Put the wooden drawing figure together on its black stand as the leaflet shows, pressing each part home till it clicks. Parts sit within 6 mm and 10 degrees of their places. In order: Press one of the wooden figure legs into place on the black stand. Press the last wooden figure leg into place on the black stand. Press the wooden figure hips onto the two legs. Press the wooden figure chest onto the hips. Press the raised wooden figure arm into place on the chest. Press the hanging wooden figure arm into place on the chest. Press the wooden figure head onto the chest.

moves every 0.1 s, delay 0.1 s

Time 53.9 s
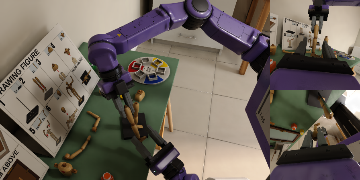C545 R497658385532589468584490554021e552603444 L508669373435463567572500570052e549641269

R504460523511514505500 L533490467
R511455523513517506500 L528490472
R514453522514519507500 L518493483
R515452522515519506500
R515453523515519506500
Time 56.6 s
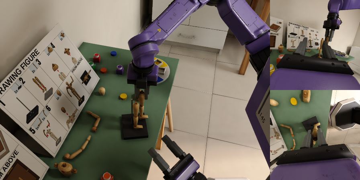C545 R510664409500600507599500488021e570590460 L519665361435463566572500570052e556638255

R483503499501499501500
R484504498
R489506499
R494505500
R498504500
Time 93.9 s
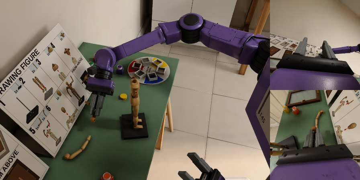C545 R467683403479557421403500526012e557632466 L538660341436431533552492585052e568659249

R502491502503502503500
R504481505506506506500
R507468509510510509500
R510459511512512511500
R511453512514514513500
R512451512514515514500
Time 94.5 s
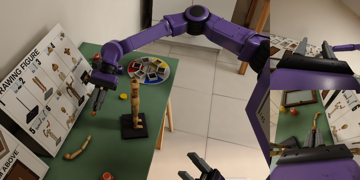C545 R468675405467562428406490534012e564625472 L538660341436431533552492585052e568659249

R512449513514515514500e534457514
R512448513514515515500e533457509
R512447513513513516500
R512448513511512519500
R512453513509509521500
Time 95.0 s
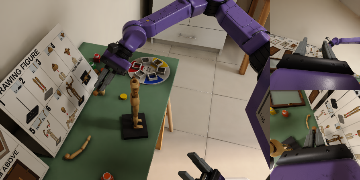C545 R473654411441564451420463547012e578608479 L538660341436431533552492585052e568659249

R512459513507507523500
R512467512506506523500
R512473511506505524500
R513480510506505524500
R513485510506504525500
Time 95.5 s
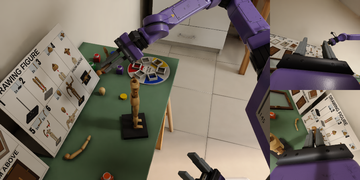C545 R478638416419547464441436549012e591604483 L538660341436431533552492585052e568659249

R514489510505500525500
R515492509505495524500
R516494509505491523500
R516495508506489523500
R517495508506488522500
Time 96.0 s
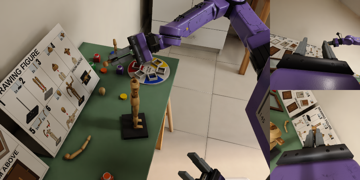C545 R484633420408520465466417543012e600621491 L538660341436431533552492585052e568659249

R517496507506487522500
R518498507507486520500
R519500506509485518500
R520503506511483515500
R519504506512482512500
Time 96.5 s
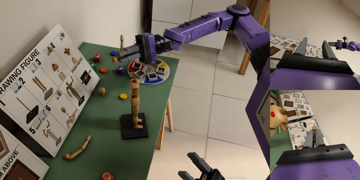C545 R491632423414497450486406530012e610637493 L538660341436431533552492585052e568659249

R519506506514480509500
R519507505515480507500
R518508505516480506500
R518508505515481505500
R516507505514483504500
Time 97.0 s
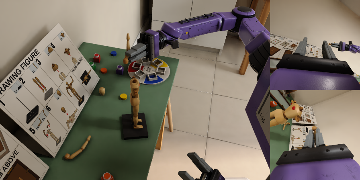C545 R499634425430498428494401509012e616638493 L538660341436431533552492585052e568659249

R513506504511486503500
R509504503508489503500
R506502502506493502500
R504500501503495501500
R502500500502497501500
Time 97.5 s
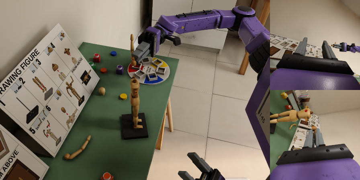C545 R504637427445507417499400493012e615637493 L538660341436431533552492585052e568659249

hold
hold
hold
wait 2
R500500493
R499501485500501499500
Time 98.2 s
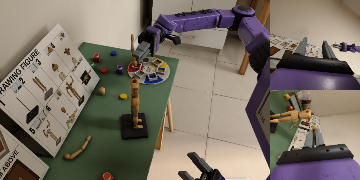C545 R504637427447508415500400491012e615637493 L538660341436431533552492585052e568659249

R499501478
R498502476
R498502477
R498504480
R499505486500501500500
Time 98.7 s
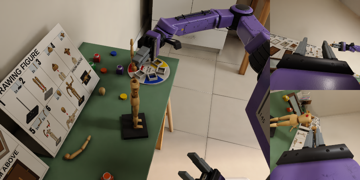C545 R504638419447508416499400491012e612636493 L538660341436431533552492585052e568659249

R500506492
R500505496
hold
hold
R500500500
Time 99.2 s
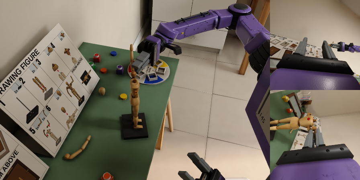C545 R503639415446508416499400491012e611635493 L538660341436431533552492585052e568659249

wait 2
R500502500
R500505500
R500507500
R500507500
R500506500
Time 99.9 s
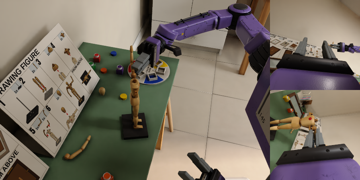C545 R503641415446508416499400491012e611635493 L538660341436431533552492585052e568659249

R500505500
hold
hold
hold
R500500500
R500499500
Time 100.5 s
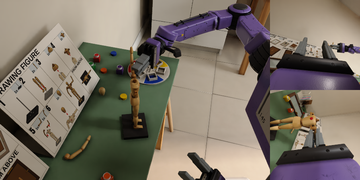C545 R503642415446508416499400491012e611635493 L538660341436431533552492585052e568659249

R500498500500500500500
hold
hold
hold
R501499501499500500514
R501499501499500500512
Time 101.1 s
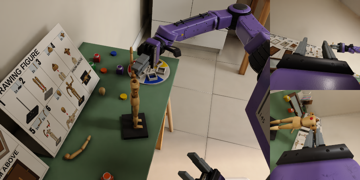C545 R503642415446508416499400491012e611635493 L538660341436431533552492585052e568659249

hold
R500500500
hold
hold
R507496510 L500500500500500500488
R514492520501500500500
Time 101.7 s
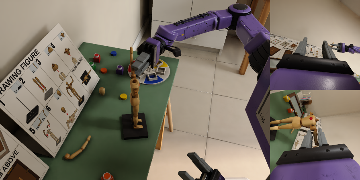C545 R503642416446507416499400492024e611635493 L538660341436431533552492585052e568659249

R521486532e531521498
R524482537
R523480535
R519481529
R512487518
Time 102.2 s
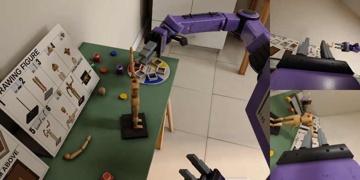C545 R511636427446508416499400491024e622642492 L538660341436431533552492585040e568659249

R506492509
hold
hold
hold
R500500500 B500500499
B500500492
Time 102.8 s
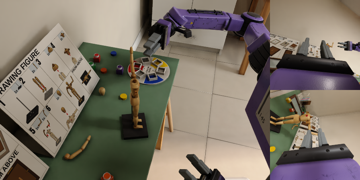C545 R514633432446508416499400491024e625644492 L538660341436431533552492585040e568659249

B500500479
R501500501 B500500464
R501500502 B500500450
B500500439
R501500501 L501500501 B500500430
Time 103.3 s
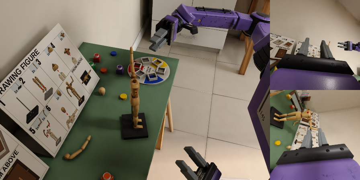C545 R521633442439508421498400491024e637644492 L537660350439431539560492580040e558659255

B500500426
L501500501 B499500424
B499500426
B499500431
B499500439
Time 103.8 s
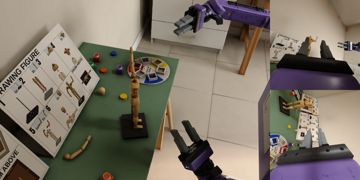C545 R547633469420508440496400492024e672644486 L538660375451431553578492562040e534659278

B499500450
B500500463
L499500499 B500500479
R498500499
L499500498
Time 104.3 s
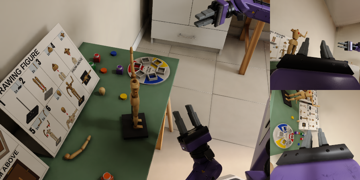C545 R566633481412508454495400493024e692644478 L542660391461431560587492548040e522659296

hold
hold
hold
hold
L490491501499497499500
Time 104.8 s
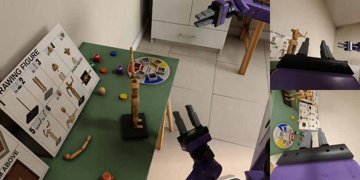C545 R566633481412508454495400493024e692644478 L542660390461431560587492548040e522659295

L480480501498493498500
L466466503497489496500
L457457503496485495500
L450452504496483495500
L447451505495482495500
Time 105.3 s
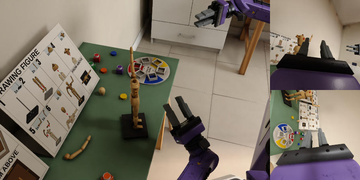C545 R566633481412508454495400493024e692644478 L531649391451435557580491559040e520653293

L446450505495482494500
L447449504495482494500
L448447502495482494500e497470497
L449446500495482494500e498471498
L449446500495482493500e498473501
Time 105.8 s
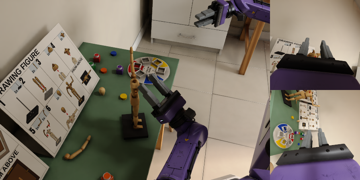C545 R566633481412508454495400493024e692644478 L509628393433442547562490578040e518640291

L448447500495482493500
L446454499496481492500
L444463496496479491500
L445477491497479488500
L449489485498479486500
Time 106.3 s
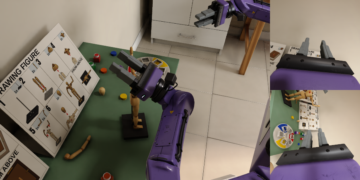C545 R566633481412508454495400493024e692644478 L487610393417452530539491592040e517629294

L452500480500480484500
L453506478501480484500
L454510477501480484500
L454511478501480484500
L455512477501480484500
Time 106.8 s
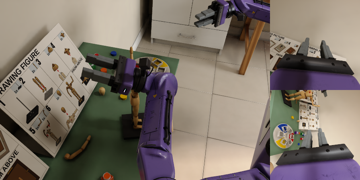C545 R566633481412508454495400493024e692644478 L468610385404471504509486599040e516625298

L456512478501480483500
L457514477501481483500
L460516478501481483500e497501520
L468524480503484482500e498502515
L478531483505486480500e498505514
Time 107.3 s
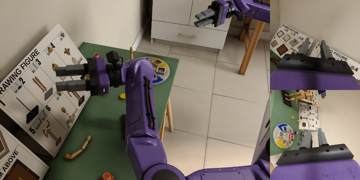C545 R566633481412508454495400493024e692644478 L450615376403494477479486597040e515624304

L486536484507488479500
L491537485508489479500
L492538485509489479500
L492538486509489479500
L492538486509489478500
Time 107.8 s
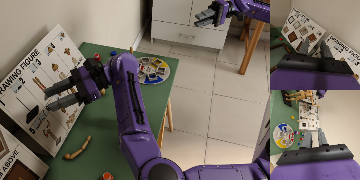C545 R566633481412508454495400493024e692644478 L444629369411524462458485590040e514625309

L492538487508489478500
L494538488509490478500
L495537489509490479500
L498537492510491479500
L501535496511493479500
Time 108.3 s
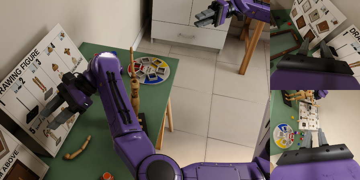C545 R566633481412508454495400493024e692644478 L441645364429554455442490581040e514628313

L505534501513495479500
L508532505514497479500
L511531509515498480500
L513530511515498480500
L514530513515498480500
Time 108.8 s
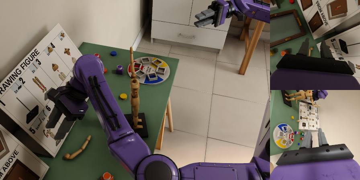C545 R566633481412508454495400493024e692644478 L444658366451579464434494575040e514632316

L514529513515499480500
L514529513516499480500
L514528513516499480500e502518505
L514528513516499480500
L514527513515499481500
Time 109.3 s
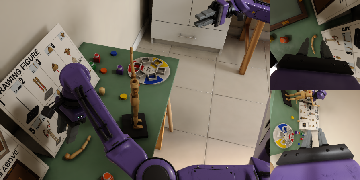C545 R566633481412508454495400493024e692644478 L450670371477596482432497573040e514637318

L512523511513499484500
L510518509511499487500
L507512506508499490500
L505508504506499493500
L503505503
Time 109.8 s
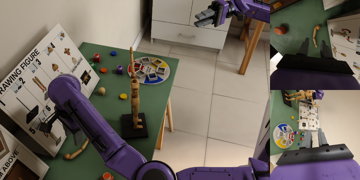C545 R566633481412508454495400493024e692644478 L454679375497600498430500572040e515643320

L502503502502500498500e500499498
Le499497499
hold
hold
hold
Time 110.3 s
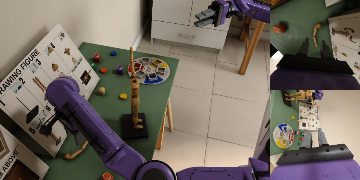C545 R566633481412508454495400493024e692644478 L455680375500600500430500572040e515643320

hold
L500509500
L501519499
L501528499
L501531499
L500533499
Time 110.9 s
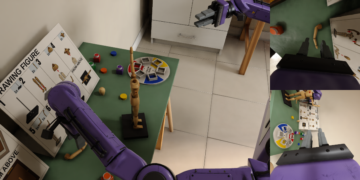C545 R566633481412508454495400493024e692644478 L455686375500600500430500572040e515645319

L500533499
L500531499
L501527499
L501519500
hold
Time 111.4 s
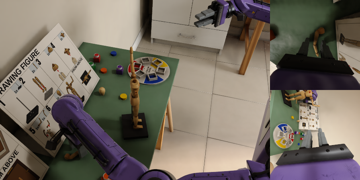C545 R566633481412508454495400493024e692644478 L455698375500600500430500572040e517652319

hold
hold
L500500500
hold
L500500500500500500494
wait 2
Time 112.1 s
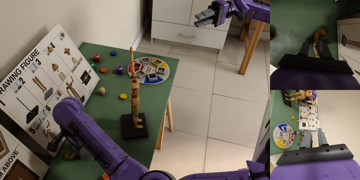C545 R566633481412508454495400493024e692644478 L455700375500600500430500572034e517653319

hold
L499500500500500500478
hold
hold
hold
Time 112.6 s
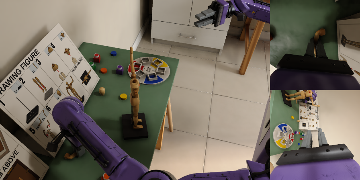C545 R566633481412508454495400493024e692644478 L455700375500600500430500572012e517653319

L500500500500500500494
L500500500500500500494
L501500500500500500494
hold
hold
hold
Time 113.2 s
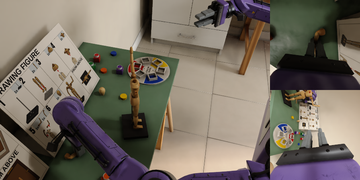C545 R566633481412508454495400493024e692644478 L455700375500600500430500572011e517653319

L500491500
L500482500
L500472500
L500467500
L500468500
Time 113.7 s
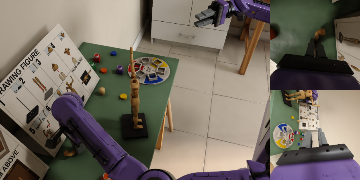C545 R566633481412508454495400493024e692644478 L455694375500600500430500572011e516651319

L500474499
L500484499
hold
L500497500
hold
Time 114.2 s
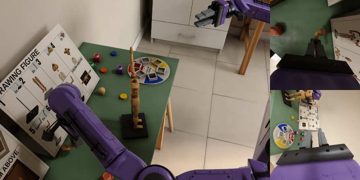C545 R566633481412508454495400493024e692644478 L455686375500600500430500572011e515646319

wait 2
L505492500498502503500
L510483501495504506500
L517472501491507510500
L522464502488509513500
L525460502487510514500
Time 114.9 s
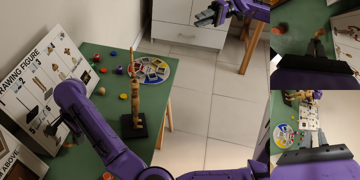C545 R565633481412508454495400493024e692644478 L457681375494600496433499574011e515644316

L526457502486510515500
L527456502485511515500e498470495
L527455503485511516500
L528455503485511516500
L528454503485510516500e503454499
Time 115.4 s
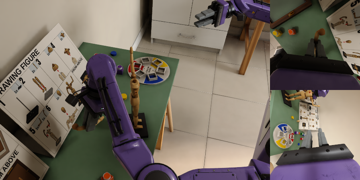C545 R566633481412508454495400493024e692644478 L468664376471594480445501583011e514634312

L527454503485510516500e506448501
L527454503485511516500e510442503
L527454504486511516500e514441504
L527455504486511516500e518442506
L527460504486510516500e521445508
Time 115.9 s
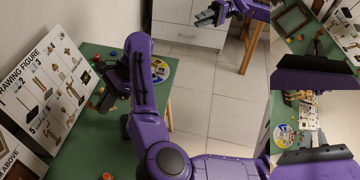C545 R566633481412508454495400493024e692644478 L479646378447578468457507590011e516613312

L527467504485510516500e522451509
L528477504485510516500e522458511
L528486505486510516500e522464513
L528494505486510516500
L528500506486511516500
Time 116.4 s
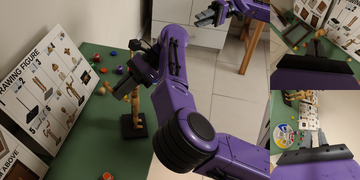C545 R566633481412508454495400493024e692644478 L490633380426557464468517593011e525594316

L528505506485511516500e521475523
L529509507485511516500e522478527
L529512507486510516500e523480532
L529515507486510516500e525483535
L529518507486510516500e528485540
